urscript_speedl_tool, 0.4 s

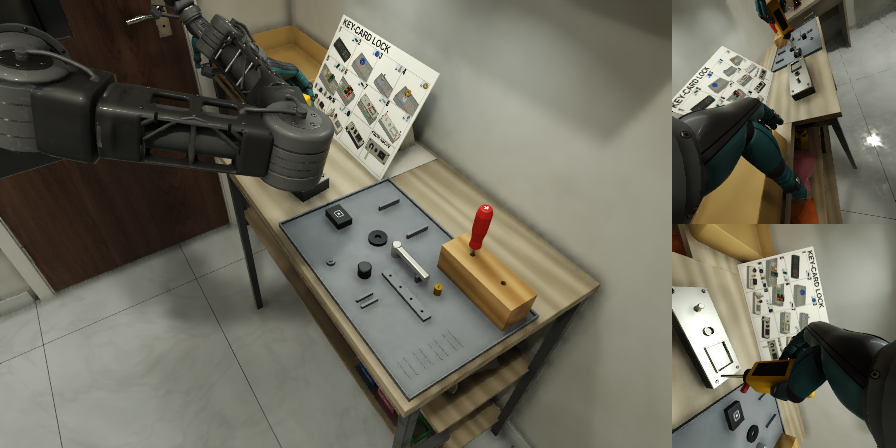R -93 549 892, 43 86 -27, 48 3 88, 36, tips 15 20 124, 21 71 125, 5 71 125, -12 70 122. L -363 633 1264, 0 100 0, -84 0 54, 96, tips 15 12 123, 21 -106 124, 4 -106 125, -13 -107 122. Base. Camera 783, 0 71 71, 100 1 0

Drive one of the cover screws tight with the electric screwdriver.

speedl(in_tool([-0.008, -0.023, 0.017, 0.00, 0.00, 0.00]), a=5) # right
rq_move(199) # right
set_thumb([0.000, 0.000, 0.000]) # right
set_index([0.000, 0.000, 0.000]) # right
set_middle([0.000, 0.000, 0.000]) # right
set_ring([0.000, 0.000, 0.000]) # right
speedl(in_tool([0.000, 0.000, 0.000, 0.00, 0.00, 0.00]), a=5) # left
rq_move(0) # left
set_thumb([0.000, 0.000, 0.000]) # left
set_index([0.000, 0.000, 0.000]) # left
set_middle([0.000, 0.000, 0.000]) # left
set_ring([0.000, 0.000, 0.000]) # left
set_base([0.000, 0.000, 0.000])
